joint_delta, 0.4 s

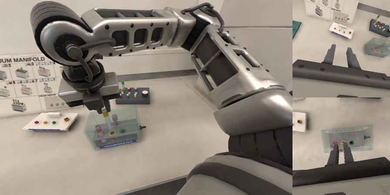R joints 118 27 -92 120 -82 94 108, 371 -73 186, 33 -10 -94, -28 -96 0, 15. L joints 94 93 -58 139 -84 66 27, 373 254 260, 71 -34 -62, -43 -90 0, 32. Torso joints 405. Base. Head -35 36. Camera 111 -51 393, 66 -47 -59, -58 -82 0

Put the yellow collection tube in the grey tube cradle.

R466497450533440455535485 L501499501499501502500500 T499 B500500500
